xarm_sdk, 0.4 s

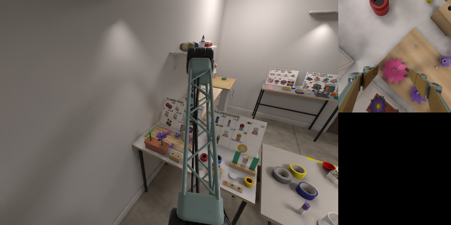R 369 -796 43, 0 0 -100, 81 59 0, 109. Base. Camera 26 132 884, 44 -74 -51, -86 -51 0
arm.set_servo_cartesian([369.5, -795.7, 42.6, 179.9, -0.3, 126.1])
arm.set_gripper_position(526)
base.move(0.0, 0.0, 0.0)

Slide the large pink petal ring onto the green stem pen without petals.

arm.set_servo_cartesian([369.4, -795.6, 33.2, 180.0, 0.1, 126.1])
base.move(-0.2, 0.0, 0.0)
